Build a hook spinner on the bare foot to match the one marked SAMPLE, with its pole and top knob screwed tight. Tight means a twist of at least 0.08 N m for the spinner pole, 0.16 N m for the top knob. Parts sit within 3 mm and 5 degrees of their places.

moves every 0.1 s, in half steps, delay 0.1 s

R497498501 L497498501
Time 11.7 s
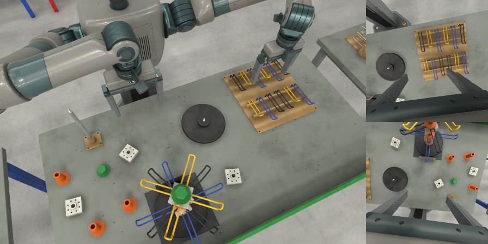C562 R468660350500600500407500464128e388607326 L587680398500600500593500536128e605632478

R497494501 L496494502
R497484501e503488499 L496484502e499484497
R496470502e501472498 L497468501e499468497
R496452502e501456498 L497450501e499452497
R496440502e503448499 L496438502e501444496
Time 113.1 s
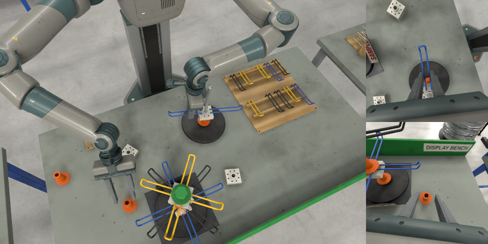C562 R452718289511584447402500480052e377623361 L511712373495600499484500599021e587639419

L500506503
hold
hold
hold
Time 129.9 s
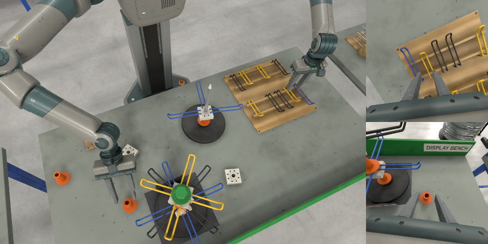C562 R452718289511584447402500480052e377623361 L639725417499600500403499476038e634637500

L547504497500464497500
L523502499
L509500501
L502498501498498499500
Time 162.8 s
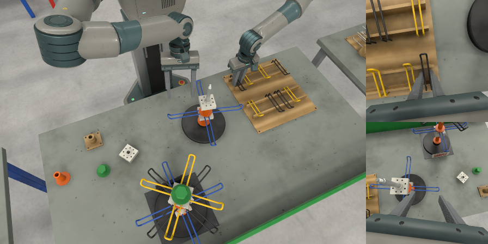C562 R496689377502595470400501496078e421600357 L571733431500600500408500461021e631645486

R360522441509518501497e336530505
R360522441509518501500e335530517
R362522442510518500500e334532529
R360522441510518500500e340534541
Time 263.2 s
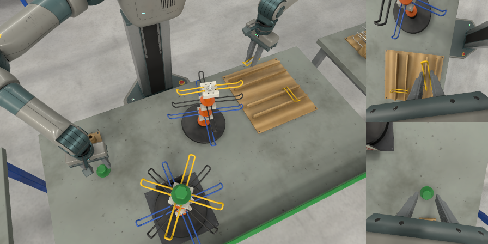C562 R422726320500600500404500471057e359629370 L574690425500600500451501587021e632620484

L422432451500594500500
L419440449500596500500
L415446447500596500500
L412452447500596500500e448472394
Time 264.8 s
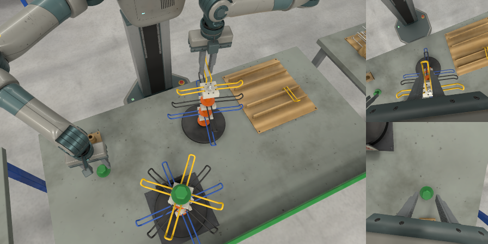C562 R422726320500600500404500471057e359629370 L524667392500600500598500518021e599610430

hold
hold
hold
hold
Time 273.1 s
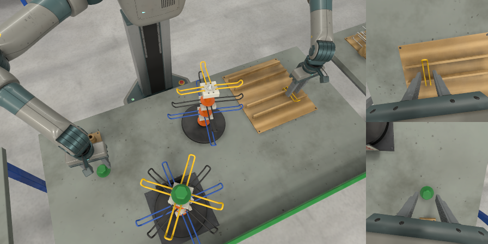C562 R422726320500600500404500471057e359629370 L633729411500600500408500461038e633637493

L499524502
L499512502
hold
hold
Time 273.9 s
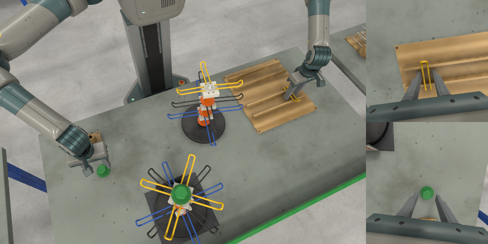C562 R422726320500600500404500471057e359629370 L633733411500600500408500461021e633638492

hold
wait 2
L499486502
L497472500
L489450492
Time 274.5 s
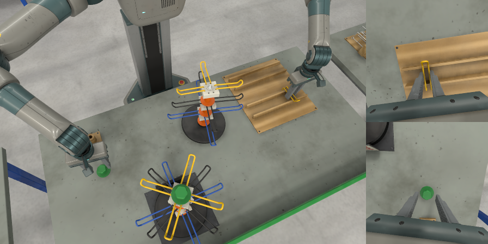C562 R422726320500600500404500471057e359629370 L633731411500600500408500461021e633638492

L475432480498502499500
L450424457498504499500
L427424438498506499500e490476439
L410426423500506500500e483474417
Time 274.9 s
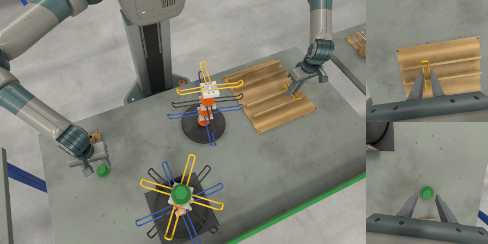C562 R422726321500600500404500471057e359629370 L626720404500600499407500462021e633634488

L402428417500506500500e479470409
L399428415500506500500
L397428417497506500500
L395424420497508500500
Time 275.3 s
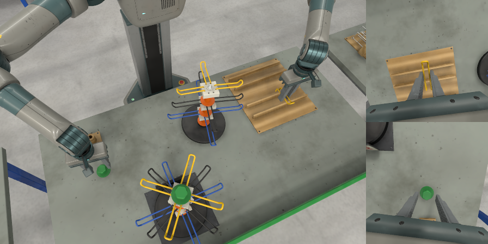C562 R422726320500600500404500471057e359630371 L609707389501600499406500466021e629629473

L393426423497508500500
L389428428498508499500
L387428431497506500500
L385428434497506500500
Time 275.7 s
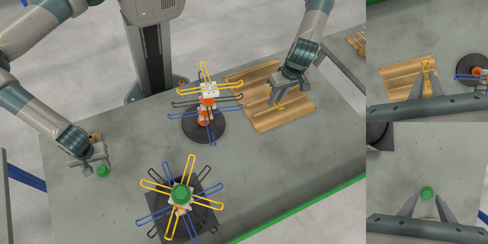C562 R422726320500600500404500471057e359630371 L590695376501600498405500470021e622624457

L384426439497506500500e441460411
L382426442497508500500e435458412
L382426445497508500500e428456411
L381428446497508500500
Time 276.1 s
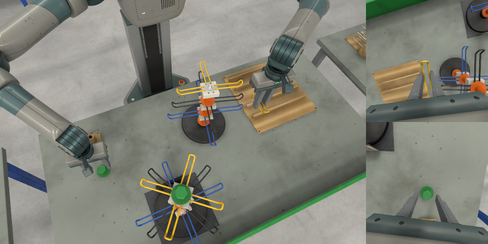C562 R422726320500600500404500471057e359629371 L569683365501600497403500474021e611616442

L380426444497508500500
L381428449
L381430456497506500500
L385438482497506500500
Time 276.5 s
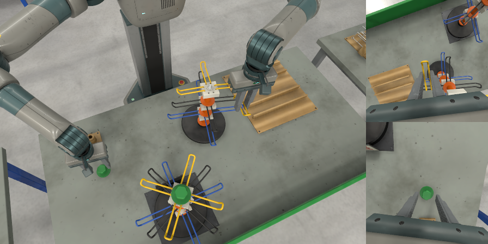C562 R422726320500600500404500471057e359629371 L549670355501600496402500478021e597609428

L391448508497508500500
L411470527
L436490535
L463504528500502500500
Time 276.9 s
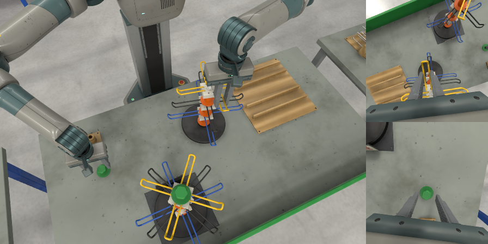C562 R422726320500600500404500471057e359629371 L532664358501600494402500481021e590605423

L483510517
L494508508
L499504504
hold
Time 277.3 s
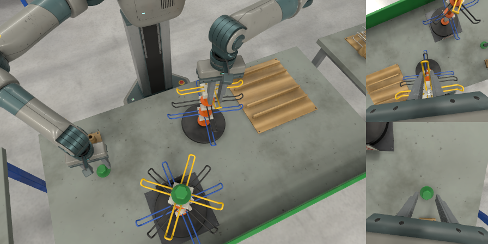C562 R422726320500600500404500471057e359629370 L530666359501600495402500482021e589605423

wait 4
L505498503
hold
hold
L502498504
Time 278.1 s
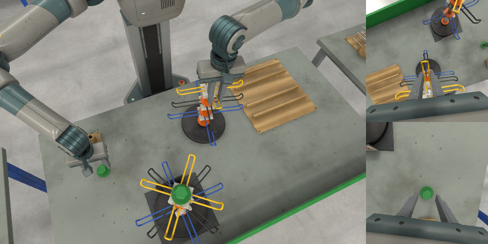C562 R422726320500600500404500471057e359629371 L530666359501600495402500482021e590605423

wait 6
L502500504
L502502504
L502504504
L502506504
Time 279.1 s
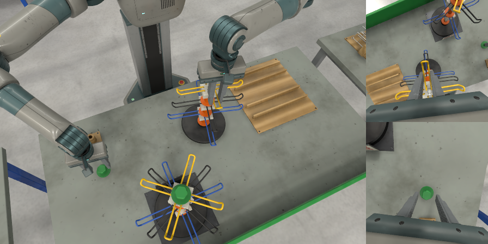C562 R422726320500600500404500471057e359629371 L530666359501600495402500482021e590606423

L502508504
L500510503
L500510503
L500512503
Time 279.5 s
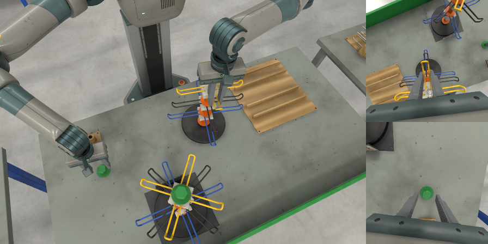C562 R422726320500600500404500471057e359629371 L530668359501600495402500482021e590607423

L500512503
L500512503
L502512504
L502510504
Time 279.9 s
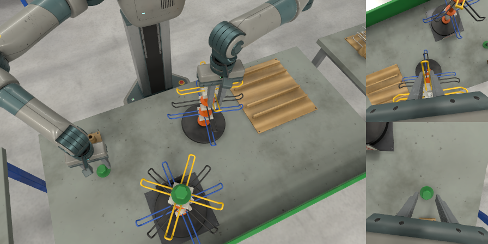C562 R422726320500600500404500471057e359629371 L530671359501600495402500482021e590608423

L500510503
L500506503
hold
hold
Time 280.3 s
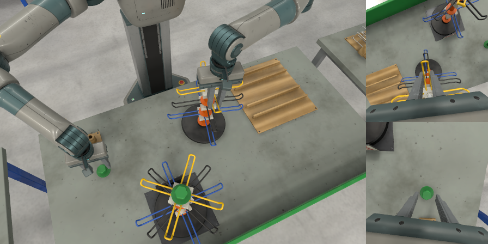C562 R422726320500600500404500471057e359629371 L530672359501600495402500482021e591609423

hold
L500498503500500500517
hold
hold
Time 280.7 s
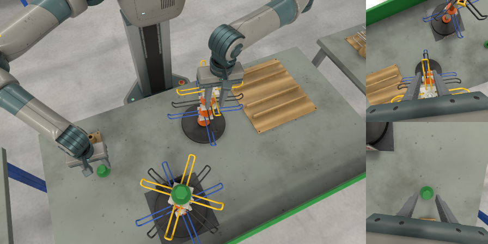C562 R422726320500600500404500471057e359629371 L530672359501600495402500482038e590609423

hold
R500502503 L502490504
R502510504 L502478504
R502524504 L513458509
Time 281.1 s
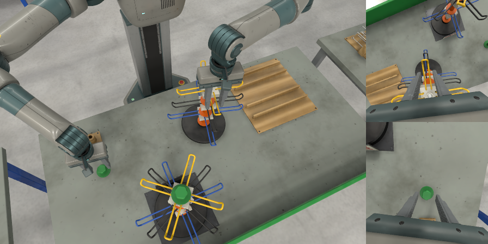C562 R422727320500600500404500471057e359630370 L530671359501600495402500482038e590608423

R502538504 L528440520500498500500
R502542504 L555432537500496500500
R502532504 L581438556502494501500
R502518504 L604456572502494501500e577482575
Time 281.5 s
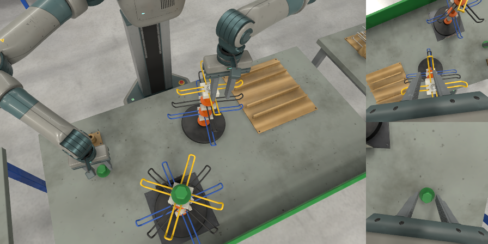C562 R422734321500600500404500472057e361633370 L538661364501600495402500480038e596603429

L616476578504492501500e583494584
R502500501500500500460 L619496581504492501504e582506588
R502498501500500500460 L619518581504492501500e581522593
R500498500500500500460 L619534581503492500500e579532599
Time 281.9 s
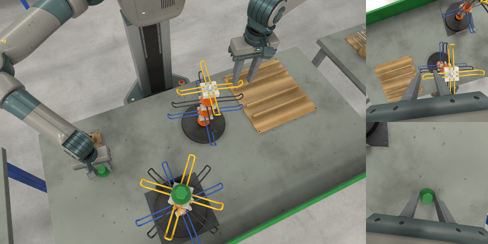C562 R422735321500600500404500471034e361633369 L558659378500600496403500476042e612603445

R500498503500500500490 L621546582503492500500e574540600
R500498503500500500490 L621552582503492500504e567542602
R500498503500500500490 L620554584504492501500e560542605
L618554582504492501500e553542607
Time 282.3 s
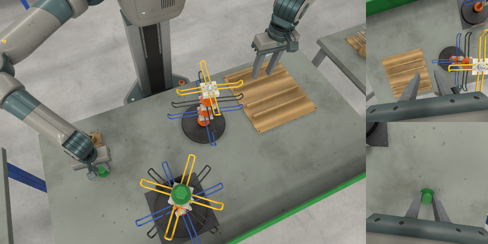C562 R422735321500600500404500471034e361633369 L579668391500600498404500471046e624610464

L619554581504492501500e546540607
L611550575503492500504
L597546567503492500500
L575536554
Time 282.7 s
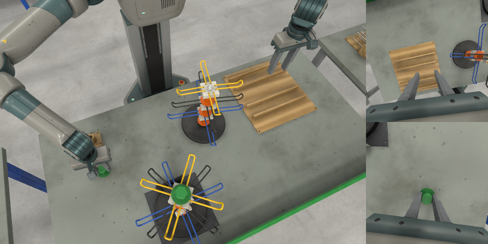C562 R422735321500600500404500471034e361633369 L598677404500600499406500466050e632617483

L552524537
L532512523500498500500
hold
L505500506
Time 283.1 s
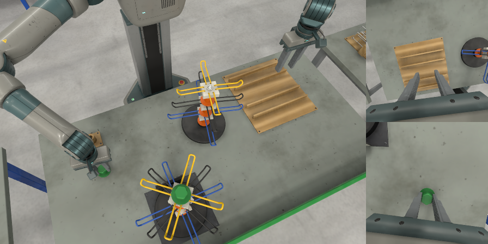C562 R422735321500600500404500471034e361633369 L606680409499600500406499465050e633619490

hold
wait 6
R499498502 L497498500
L496498499
hold
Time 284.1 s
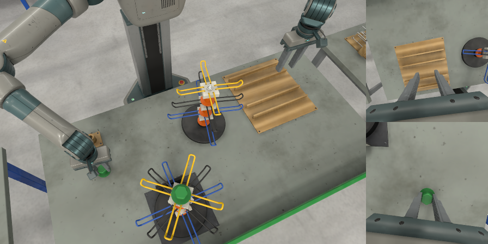C562 R422735321500600500404500471034e361633369 L606681409500600500406500465050e633619490

hold
hold
R499486502
R500472503
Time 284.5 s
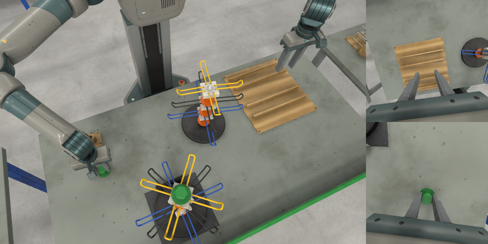C562 R422734321500600500404500471034e361633369 L605681409500600500406500465050e633619490

R515444506498496499500
R535422513500490500500e507464493
R564406521500482500500
R586398527502476501500
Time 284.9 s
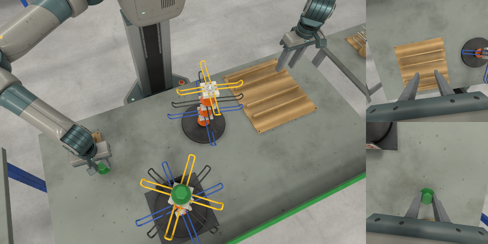C562 R427723322500600500406500467034e361628369 L605681409500600500406500465050e633619490

R601396531502472501500
R605394531500470500500
R609394534500470500500
R607394533500470500500e574448469
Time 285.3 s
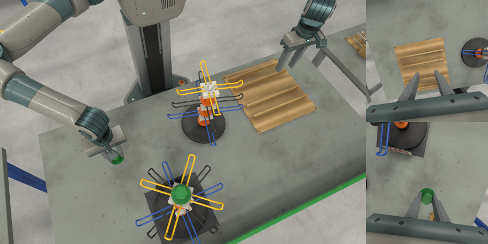C562 R445705327500600499413499451034e370620364 L605681409500600500406500465050e633619490

R609394534501470498500e580444471
R609394534501470498500
R609398537500470500500
R610402539500470500500
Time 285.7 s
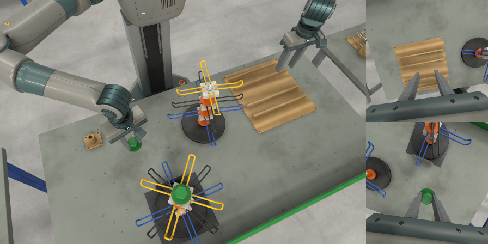C562 R465687333500600500423500436034e384611360 L605681409500600500406500465050e633619490

R609410547500470500500
R609418554500470500500e598452487
R609428564500470500500e600454491
R611436572500470500500e602458495
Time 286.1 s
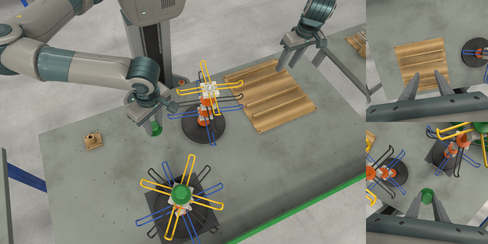C562 R484672341500600499436499423034e400602358 L606681409500600500406500465050e633619490

R613446583501470498500e607466498
R613452589501470498500e609470502
R613460593501470498500e614474506
R612460595501470498500e615474511
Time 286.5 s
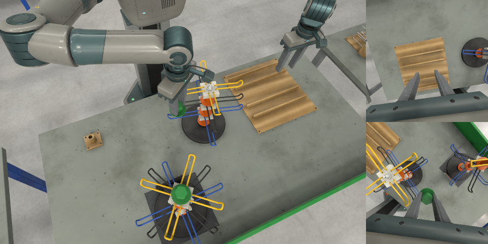C562 R504664356500600500451500413034e419596358 L606681409500600500406500465050e633619490

R610462597500472500500e620476517
R607466591500472500500e617480522
R589480579501476498500e598488521
R567494558501482498500e574498516
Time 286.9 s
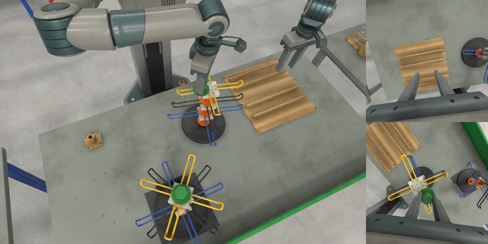C562 R523659372499600500466499406034e439591362 L606681409500600500406499465050e633619490

R537504534
R514510515
R501508506
hold
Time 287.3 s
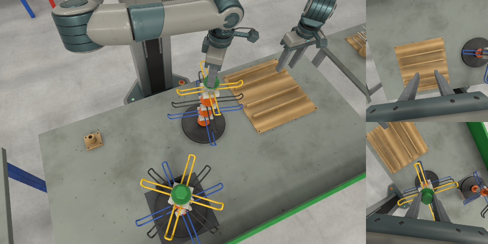C562 R528660376500600500470500405034e444592363 L606681409500600500406500465050e633619490

hold
hold
hold
hold
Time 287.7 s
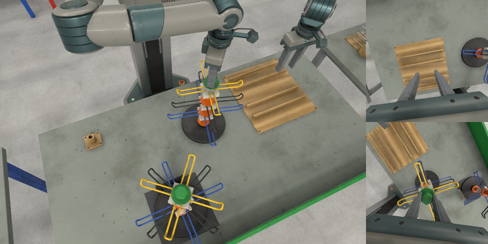C562 R528660376500600500470500405034e444592363 L606681409500600500406499465050e633619490

hold
R494500501
hold
R494498501
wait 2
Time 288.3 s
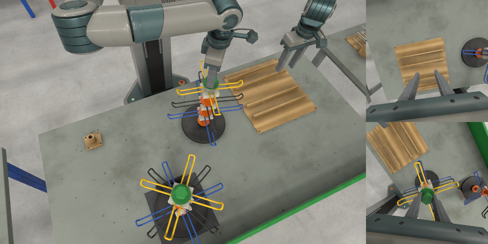C562 R528660376500600500470500405034e443592362 L606681409500600500406499465050e633619490

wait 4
R497500500
hold
R497504500
R497506500
R497510500
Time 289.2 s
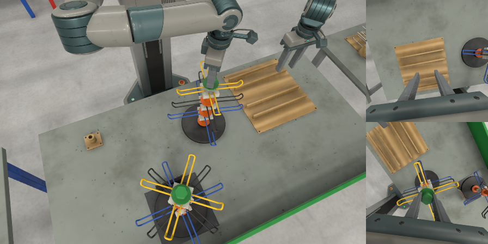C562 R528661376500600500470500405034e443593362 L606681409500600500406499465050e633619490

R497510500
R497510500
R496510502
R496510502
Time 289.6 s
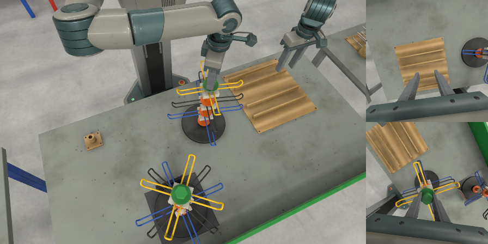C562 R528663376500600500470500405034e444594362 L606681409500600500406499465050e633619490

R496508502
R497506500
hold
hold
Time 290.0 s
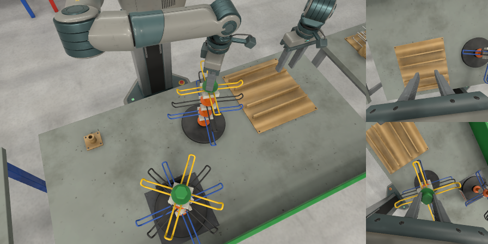C562 R528664376500600500470500405034e444595362 L606681409500600500406499465050e633619490

R496500502500514500504
R496500502500534500500
R496500502500572500500
R496500502500606500500e501476508
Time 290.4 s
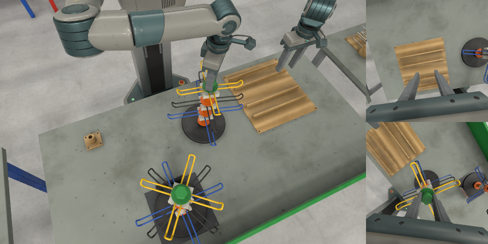C562 R528664376500600500453500412034e444594362 L606681409500600500406499465050e633619490

R496500502500628500500
R496500502498632499500
R496500502500606500500
R498500503500578500500e503482510
